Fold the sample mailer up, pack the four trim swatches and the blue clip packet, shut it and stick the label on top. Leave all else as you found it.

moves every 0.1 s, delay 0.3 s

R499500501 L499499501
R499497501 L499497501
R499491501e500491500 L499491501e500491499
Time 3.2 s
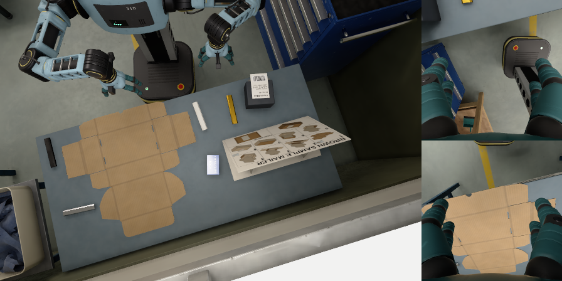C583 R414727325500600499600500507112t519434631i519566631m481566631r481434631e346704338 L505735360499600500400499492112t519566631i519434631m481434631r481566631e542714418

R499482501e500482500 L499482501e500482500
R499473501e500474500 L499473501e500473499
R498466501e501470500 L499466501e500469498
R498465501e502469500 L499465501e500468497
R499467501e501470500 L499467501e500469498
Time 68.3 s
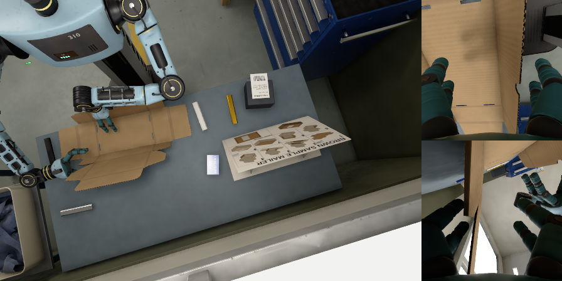C583 R370754255593515533473466590073t519455631i519544631m481543631r481456631e285714299 L392754304500600499495501600112t519566631i519434631m481434631r481566631e466710322

R479495495494498517500 L514498492500523501500t500498500i500501499m500501499r500499499
R479495495494498517500 L514499492500523501500t500494501i500509502m500509502r500492502
R480495495495499516500 L513499492500523501500t500500499i500499498m500499498r500501498
R486496497496499512500 L514500492500523500500t500497501i500506501m500505501r500495501
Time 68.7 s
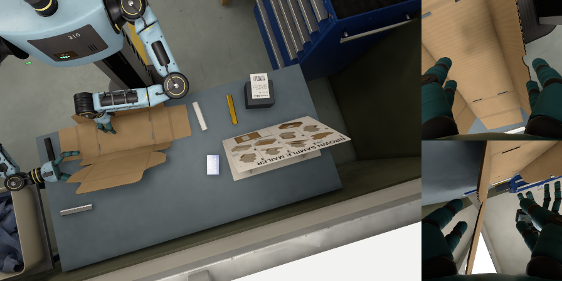C583 R361753252588534533477469592075t519454631i519545631m481545631r481455631e281707298 L397750301500600504520496598103t519560632i519441633m481441633r481559633e470705322

L513500492500523500500t500489502i500517502m500517502r500483502
L513500492500523501500t500500499i500500499m500500499r500501500
L513500492499523501500t500493500i500510501m500511501r500490501
L512502492499523501500t500504498i500492497m500492497r500507497
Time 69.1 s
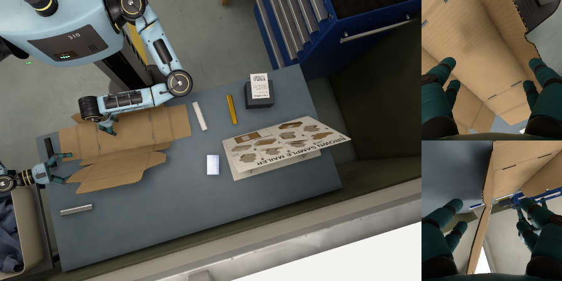C583 R355753250581550532481471594075t519454631i519545631m481546631r481455631e278703298 L401750298500600504546496589096t519557632i519445633m481444633r481556633e473703323

L512503493500523500500t500497500i500505500m500505500r500496499
L512507494500523500500t500502499i500495498m500495498r500506497
L511510495500523500500t500496500i500505500m500505500r500497500
L511514495500523501500t500486500i500520499m500520499r500482500
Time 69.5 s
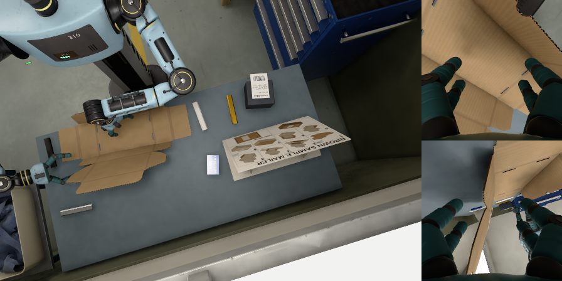C583 R355752250580551532481471594075t519454631i519545631m481546631r481455631e278703298 L405750295500600504568497574086t519553632i519450633m481450633r481550633e476702324

L511516495500523501500t500498499i500500499m500500499r500499499
L511517496500523501500t500501499i500498499m500498499r500502499
L511518496499523501500t500501499i500497499m500497499r500501499
L509521497499520501500t500498500i500500499m500500499r500498499e504500504
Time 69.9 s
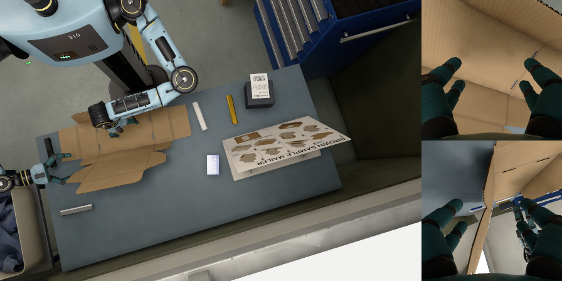C583 R355752250580551532481471594075t519454631i519545631m481546631r481455631e278703298 L409754293500600504585498553070t519545632i519459633m481459633r481544633e478702326

L508525498499517501500t500498500i500499499m500499499r500499499
L505532500500511500500t500496500i500504500m500504500r500497500
L503537501t500501500i500498500m500498500r500502500
L500531501t500501500
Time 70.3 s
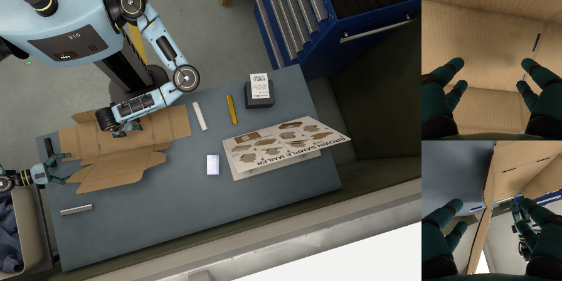C583 R355752250580551532481471594075t519454631i519545631m481546631r481455631e278702298 L412761291500600504595499530073t519546631i519456631m481456632r481544632e479702327

L500521502
L501512502
L501508502
L501507502
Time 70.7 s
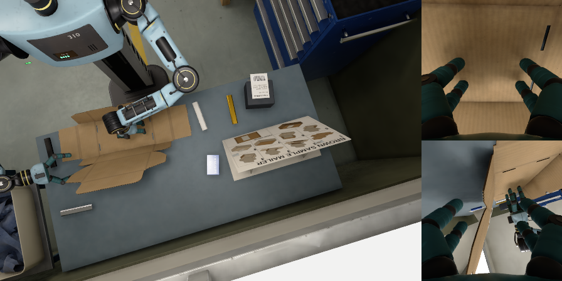C583 R355753250580551532481471594075t519454631i519545631m481546631r481455631e278702298 L413771291501600504597498523074t519546631i519455631m481455631r481545632e478706328

Lm500499500
hold
Lm500498500
L502506502
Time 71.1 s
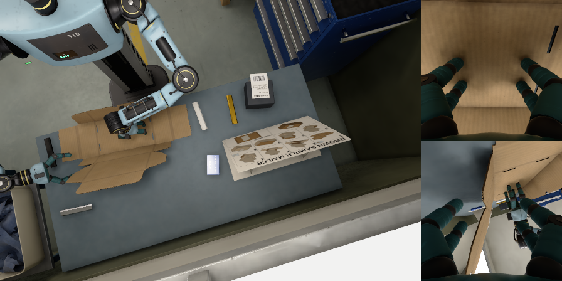C583 R355752250580551532481471594075t519454631i519545631m481546631r481455631e278702298 L412773291500600503597499523075t519546631i519455631m481455631r481546631e478706328

hold
hold
Lm500497501
R501499500
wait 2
R501502500504502502500t500505500i500495500m500496500r500504500 L501506503r500501500
R500505499508504505500t500511500i500489500m500490500r500510500 L500506505
R499506499512505507500t500511500i500489500m500489500r500511500 L499506507
R498506499513506508500t500505500i500490500m500491500 L499506510m500497501
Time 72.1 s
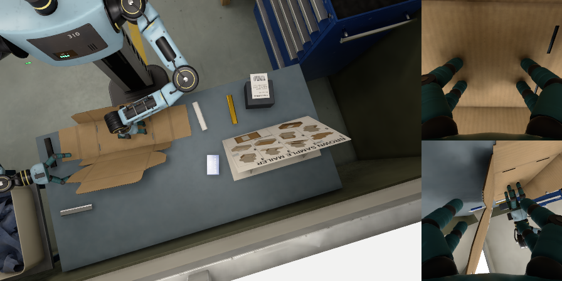C583 R355752250580551532481471594075t519454631i519545631m481546631r481455631e279703298 L413773291500600502597499523076t519546631i519454631m481455631r481546631e478706328

R498506500513506508500t500504500i500496500m500497500r500503500 L498506512
R498507500512506508500t500511500i500490500m500490500r500510500 L498506512
R498507499512506508500t500512500i500488500m500488500r500512500 L498506511
R498507499512506508500t500512500i500488500m500488500r500512500 L499506511
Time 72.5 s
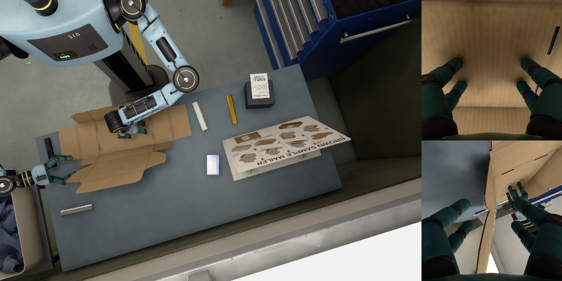C583 R354755249578553534489458590054t519464631i519535631m481536631r481465631e280703297 L412773292500600502597500524076t518546631i519454631m481454631r481546631e479706329

R499508499512506508500t500512500i500488500m500487500r500513500 L499506511t500499500
R500508499512506508500t500505499i500493499m500492498r500508498 L499506511t500497500i500504500m500504501r500494501
R501508499512506508500t500514495i500480493m500479492r500521492 Lt500494500i500510500m500511500r500489500
R503507500512506508500t500505500i500495500m500494500r500506500 Lt500491500i500514500m500516500r500484500
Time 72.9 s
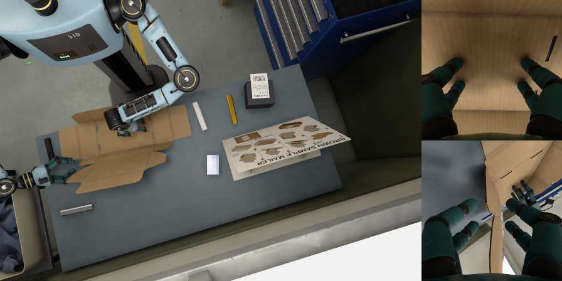C583 R353757249575555536500445583031t519477631i519523631m481525632r481475632e282703295 L412773294500600502597500524076t518547631i519454631m481451631r481548631e479707330

R505508501512507508500t500503501m500498501r500502501 Lt500493500i500510500m500514500r500487500
R507509501512507508500t500500502i500501503m500502503r500498503 Lt500498500i500505500m500511500r500492500
R509510501513507508500i500500501m500500501r500500501 Lt500502500i500500501m500506501r500497501
R510509500513506508500t500508497i500488495m500487495r500512495 Lt500504500i500498500m500504501r500499501
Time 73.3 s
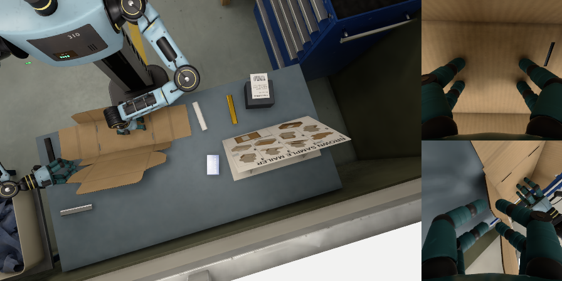C583 R354760248573556539511434574007t519488629i519511629m481511629r481489629e285704293 L411773296500600502597499523065t518541631i519460631m481454631r481543631e479707330

R510509501513506508500t500503500i500496499m500496499r500504499 Li500497500m500502501r500500501
R510509501512506507500t500509496i500486494m500487494r500513494 Lt500505500i500493500m500499500r500504500
R510510501512506507500t500500501i500500501m500500501r500500501 Li500492500m500498500r500506500
R509510501512506508500t500506497i500490496m500490496r500510496 Li500491499r500507500
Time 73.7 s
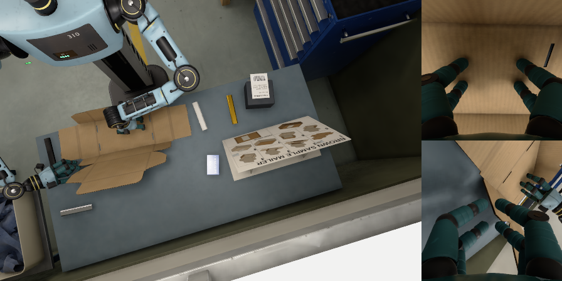C583 R356763248571557542523425563002t519491630i519508629m481508629r481492629e289706291 L411773296500600502597499523065t518542631i519461631m481455631r481541631e479707330

R509509500512506508500t500501502i500501503m500501503r500499503 Lr500508501
R509509500512506508500i500505502m500500502r500500502 Li500493500r500509501
R512510502512506508500t500496502m500499502r500501502 Li500499500m500497501r500509501
R513510502512506508500t500501500i500499500m500499500r500501500 Li500502500r500507500
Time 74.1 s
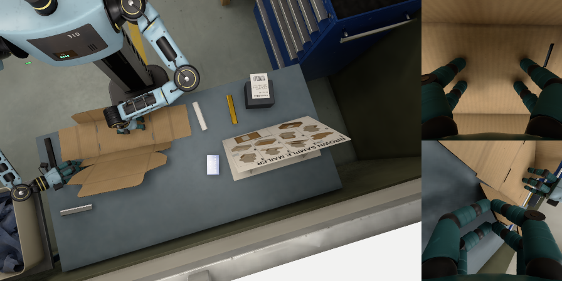C583 R359767248569557545533420550000t519493629i519505629m481506629r481494629e294707289 L411773296500600502597499523075t518546631i519454631m481455631r481541631e479707330

R511507502508505505500t500504498i500491497m500493497r500507497 Lm500496501
Rt500508497m500492496r500508496 Li500503500m500496501
Rt500509496i500489496r500509495 Lm500495501r500503500
Rt500510496i500488495m500492496r500510495
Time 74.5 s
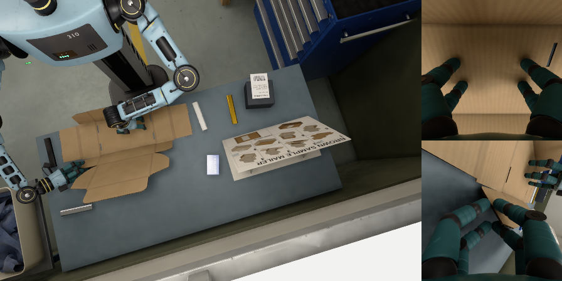C583 R361770248567556549544417536005t519489632i519510631m481507631r481493631e299709287 L411773296500600502597499523078t518546631i519452631m481456631r481548631e479707330

Rt500511495i500487494m500491495r500511494
Lm500494501r500502500
Rt501512494i500485493m500489494r500513493 L501504501
Rt501513494i500484493m500488494r500514493 L501500500m500493500
R503500504i500483492m500487493r500515492 L501499499r500501500
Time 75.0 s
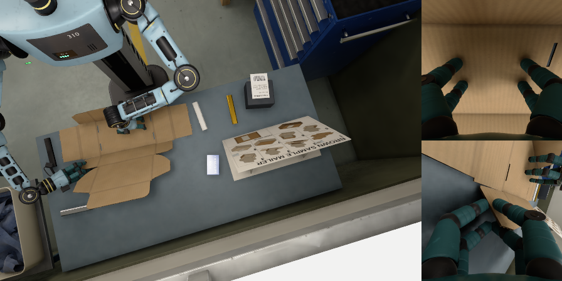C583 R362770248567556549545417533002t518490631i519508630m481505630r481494630e300709286 L411773296500600502597500523076t518546631i519454631m481456631r481548631e479707330

R502499507t501514493i500481491m500486493r500516491
R500499511t501515493i500480490m500485492r500517490 L500498500r500498500
R498498514i500479489m500484492r500518490 Lr500497500
R498498515t501516492i500477488m500483491r500519489 Lm500501500
R499497515t501516492i499476487m499482490r500520488 Lm500504500
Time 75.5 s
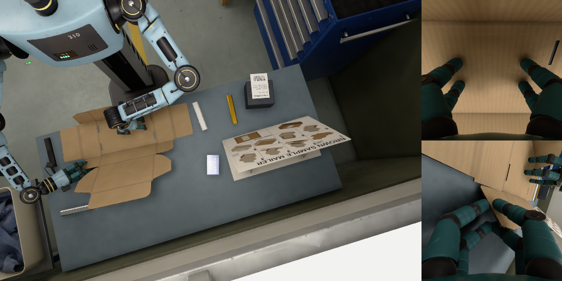C583 R362770249567556549545417533002t518491631i519509631m481505630r481494630e298709287 L412773296500600503597499523076t518546631i519454631m481450631r481549631e479707329

R499497513t501517491i499474485m499481489r500521487
R499498512t501517491i499473484m499480488r500523486
R499498511t501518490i499472483m499479487 L501502501m500502500
R499498509i499471482m499478487r500525484 L500504501
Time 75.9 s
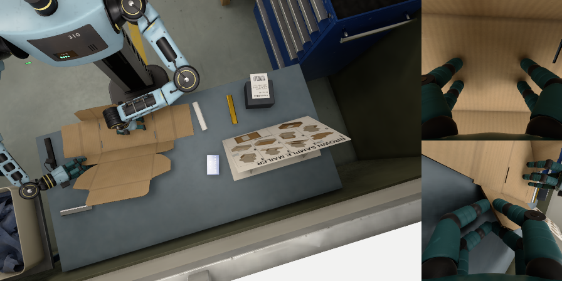C583 R362769253568556548545417533001t518492630i519509631m481505630r481494630e292708290 L411772296500600504597499523076t518546631i519454631m481451631r481546631e478707329

Rt500510495i500484492m500488494r500513493 L500507501
R500500504500499501500t500499500i500501500m500501500r500499500 L500508501
R498500501t500497500i500502500m500502500r500498500 L501509501
R495500499t500495500i500504500m500504500r500496500 L501509501
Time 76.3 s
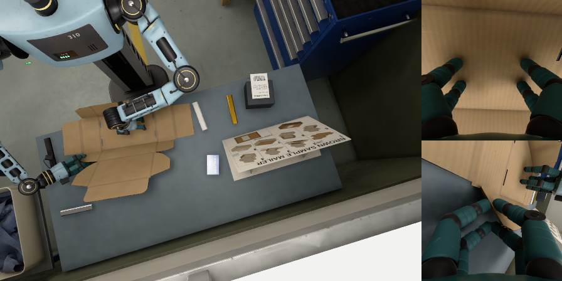C583 R361769256568556548545417533000t518492630i519509631m481505629r481494630e290707291 L411773296500600504597499523076t518546631i519454631m481454631r481546631e478707329

R491499496t501492500i500506499m500509500r500493500
R486497494t501492501i500506500m500511501r500492501
R484497492t501499501i500501500m500506501r500497501
R485497491m500501500 Lr500498501
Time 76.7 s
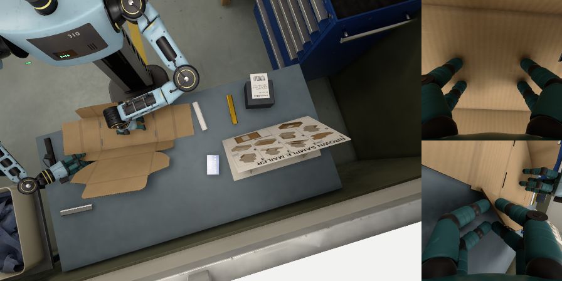C583 R360769257567556549545417533008t518488630i519513631m481507630r481491630e290707291 L411773296500600502597499523076t518546631i519454631m481454631r481547631e478707329

R490499488t500505500i500495500m500497501r500504500 Lm500500501
R497501486t500505500i500495500m500496501
R503504484t500505500i500495500r500505500
R509505484t500505500i500495500m500495500r500504500
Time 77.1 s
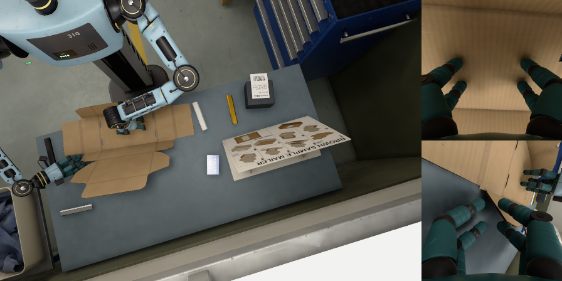C583 R355768254567556549545417533014t519485631i519515631m481515630r481487631e290707291 L411773296500600502597499523076t518546631i519454631m481454630r481547631e478707329

R509505487t500505500i500495500m500494500r500504500 Lt501500500m500500502r500497501
R507503492t500505500i500495500m500494500r500505500
Rt500502500i500497500m500497500r500502500
Rt500507496i500489495m500489495r500511495
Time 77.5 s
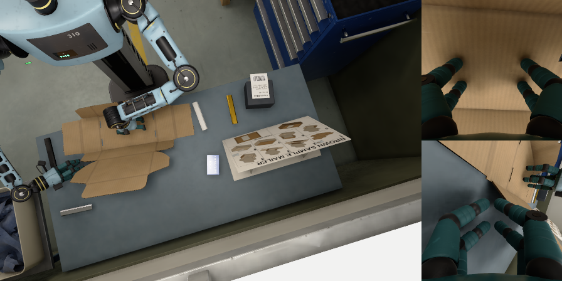C583 R356769249567556549545417533002t519491631i519510631m481510631r481491631e297708287 L411773296500600502597499523076t518546631i519454631m481454630r481547631e478707329

Rt500517491i500476486m500476486r500524486 Lt499500500m500500501
Rt500524484i500465474m500465474r500535474 Lr500497501
Rt500525484i500464472m500464472r500536472
hold
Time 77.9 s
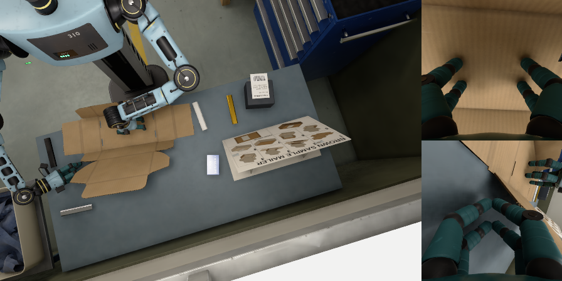C583 R357769248567556549545417533000t519495631i519506631m481506631r481494631e298708287 L411773296500600502597500523076t519546631i519454631m481454631r481547631e479707330

Ri500464472 Lr500496501
R500500499
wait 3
R507502503500501500500
R513503506500502500500
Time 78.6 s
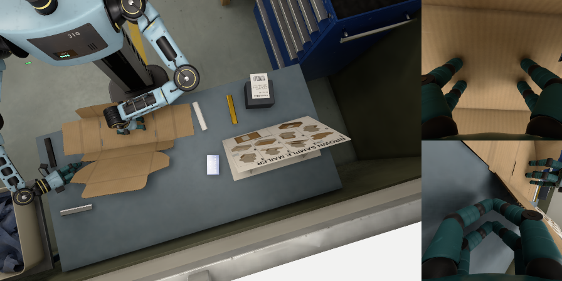C583 R357769247567556549545417533000t519496630i519506631m481505631r481496630e299708287 L411773296500600502597500523076t518546631i519454631m481454631r481547631e479707330

R519505508500503500500
R519504509500504500500 Lr500495502
R515501510
R510495512499503501500
R505491515499503502500
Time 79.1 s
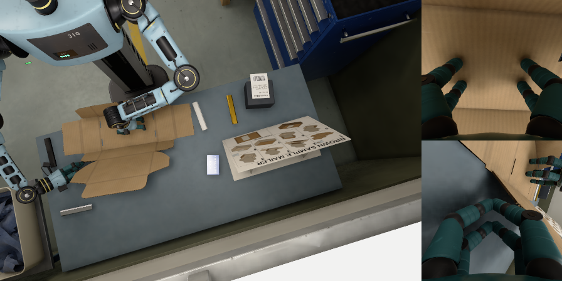C583 R361770249568556547546417532000t519496630i519506631m481505631r481496630e297709288 L411773296500600502597500523076t518546631i519454631m481454631r481547631e479707330

R502489518498504503500 Lr500495501
R500490520498505504500
R499490520497506505500
R501491521497509506500
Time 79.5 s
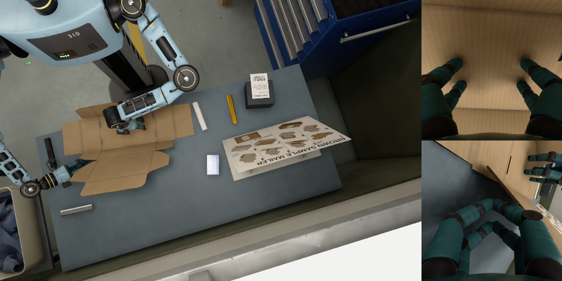C583 R364769253569558544548418532000t519496630i519506631m481505631r481496630e291707291 L411773296501600502597499523076t518546631i519454631m481454631r481547632e478707329

R502491522496511507500 Lr500495500
R505492522496513509500
R507492521496514509500
R509493520497515509500
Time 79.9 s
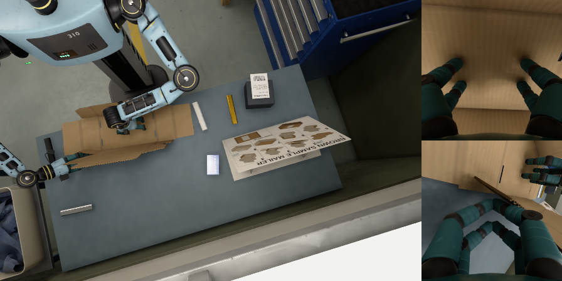C583 R364766259568564536556423530000t519496630i519506631m481505631r481496630e281703296 L411773296501600502597499523076t518546631i519454631m481454631r481546632e478707329

R511494519498514508500
R512495519498513507500 Lr500494501
R513495519498511506500
R513496520499509506500
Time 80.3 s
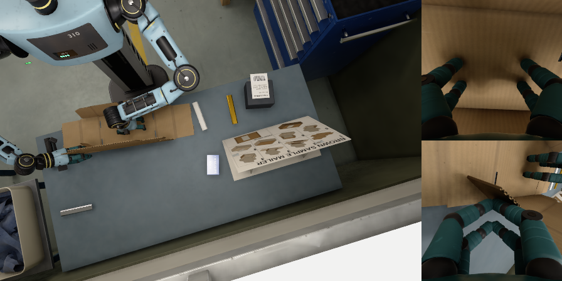C583 R366764266566572522568431523000t519496630i519506631m481505631r481496630e274697300 L411773296500600502597500523076t518546631i519454631m481454631r481547631e479707330

R513497520499508505500
R517497521499505505500
R520497520499502506500e507500491 Lm500495501
R523497515499500507500 Lm500491501r500493501
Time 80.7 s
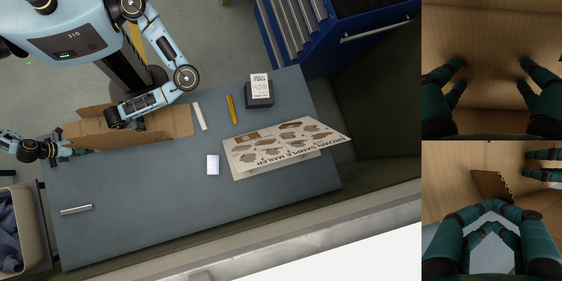C583 R368763271563577512575436515000t519496630i519505630m481505631r481496630e272695302 L411773296500600502597500523076t518546631i519454631m481456631r481547631e479707330

R524499508499499507500 Lm500490501r500493501
R524501502 Lm500488501
R523503498 Lm500487500
R518503497 Lm500485500r500492500
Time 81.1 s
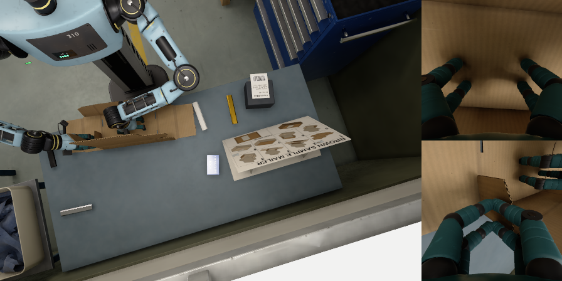C583 R373762277560580509579439513000t519496630i519505631m481505631r481496630e274695299 L411773296500600502597500523076t518546631i519454631m481461631r481547631e479707330

Lm500484500
Lm500484499
Lm500484499r500495501
Lm500484499r500496501
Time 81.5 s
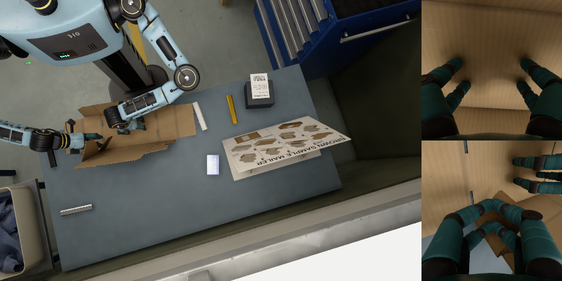C583 R380763277557581509580442514000t519496630i519505631m481504631r481495631e279698295 L412773296500600502597500524076t518546631i519454631m481459631r481545631e479707330

Lm500483499
Lr500496501
Lr500496501
Lm500491499
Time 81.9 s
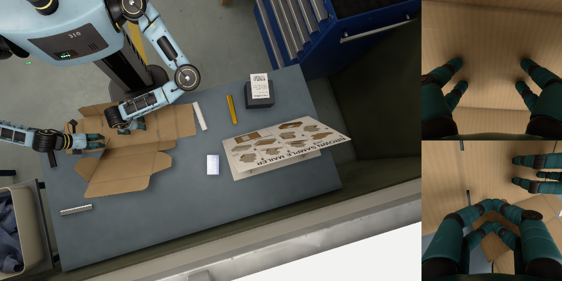C583 R380763277557582509581442514000t519496630i519505631m481504631r481495631e279698295 L412773296500600502597499524076t518546631i519454631m481453631r481545631e479707330

Lm500494500
Lm500502501
Li500499501m500506501
Lm500508501
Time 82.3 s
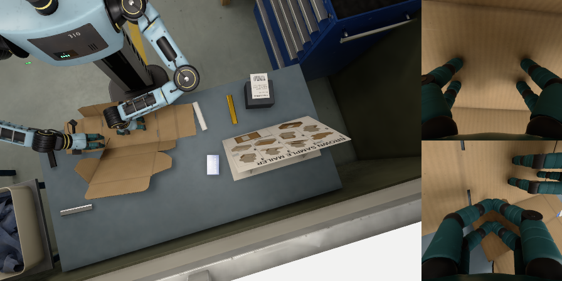C583 R380763276557582509581442514000t519496630i519505631m481504631r481495631e279698295 L411773295501600503597498524075t518546631i519455630m481443630r481546631e478707329

Lm500510501r500495502
Li500498501m500511501r500494502
Li500497501m500512501
Lm500512500
Li500496501m500512500
Lm500511500r500493501
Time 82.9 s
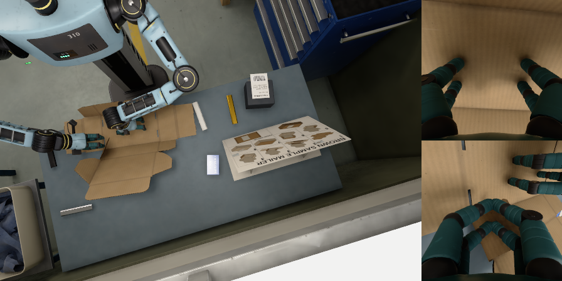C583 R380763276557582509581442514000t519496630i519505631m481504631r481495631e279698295 L411773295501600503597498524074t518546631i519456631m481448631r481547631e478707329

Li500495501m500509501
hold
hold
Li500495500m500505501
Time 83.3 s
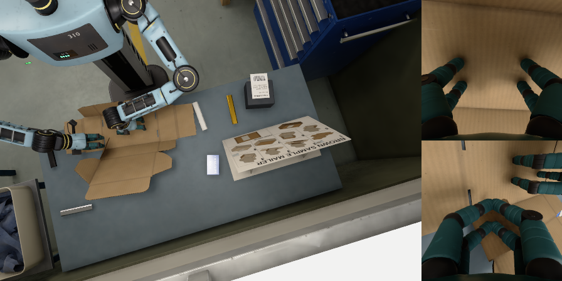C583 R380763276557582509581442514000t519496630i519505631m481504631r481495631e279698295 L411773295501600503597499524074t518546631i519455631m481456630r481547631e478707329

hold
Li500494500m500504501
Lr500493500
Li500494499
Li500494499m500503501
Li500494499
Li500501500
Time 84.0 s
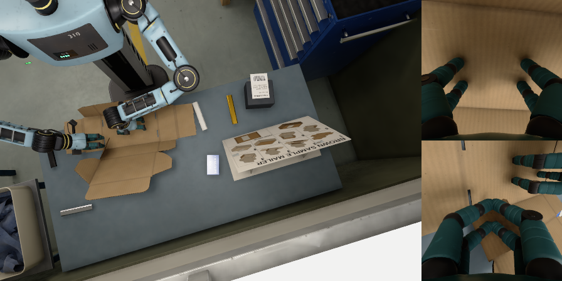C583 R380763276557582509581442514000t519496630i519505631m481504631r481495631e279698295 L411773295500600502597499524075t518546631i519455632m481456631r481546631e479707329

Li500503500m500502501r500492501
Li500504500
Lm500501501
hold
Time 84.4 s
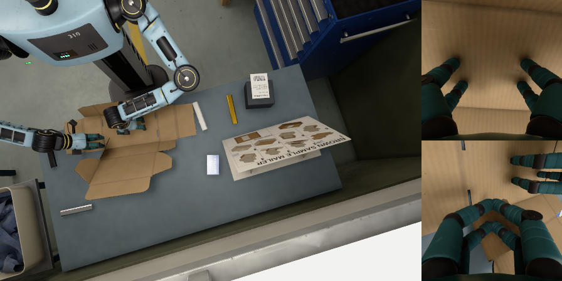C583 R380763276557582509581442514000t519496630i519505631m481504631r481495631e279698295 L411773295500600502597500524078t518546631i519451631m481456631r481547631e479707330

hold
Lm500500502
hold
Lr500492501
Lm500499501r500492501
Lm500499501
hold
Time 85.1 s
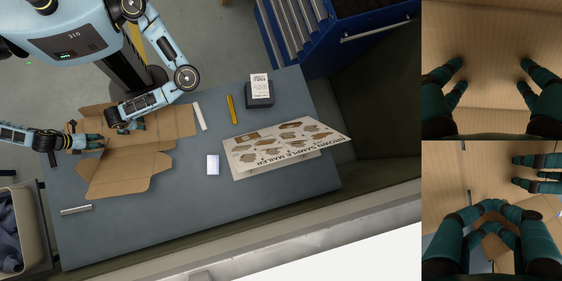C583 R380763276557582509581443514000t519496630i519505631m481504631r481495631e279698295 L411773295500600502597500524076t518546631i519454631m481456631r481546631e479707330

Lm500498501r500492501
hold
hold
hold
Lm500497501
hold
hold
hold
Lm500496500
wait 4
Lm500496501
hold
Lm500495501
Re500505502
Re499514507 Lr500493502
Re500524512
Re500530516
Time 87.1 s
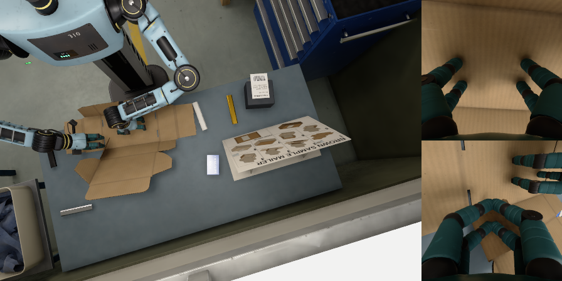C583 R380763276557582509581443514000t519496630i519505631m481504631r481495631e279698295 L411773296500600502597499524076t518546631i519454631m481455631r481546631e479707330

Re502533519
R500501500e504536521 Lm500494500
Re507538523 Lr500494500
Re511540525
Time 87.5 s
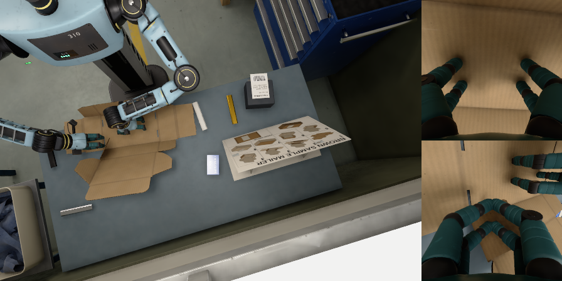C583 R380763276557582509581442514000t519496630i519505631m481504631r481495631e279707300 L411773296501600502597499524076t518546631i519454631m481455631r481545632e479707329

Re516542528
Re521544530 Lm500494500
Re527545533
Re534545534 Lr500495501
